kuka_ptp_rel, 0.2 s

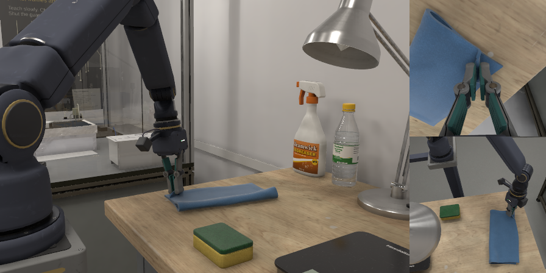R joints -37 48 8 88 -19 48 25, 484 300 910, 7 -12 -99, -50 85 -14, 4. Camera 90 -486 1192, 51 84 -18, 86 -52 0

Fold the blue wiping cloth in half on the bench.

PTP_REL {A1 0.02, A2 -0.03, A3 0.04, A4 0.06, A5 -0.07, A6 -0.07, A7 -0.15}
GRIP(15.9)
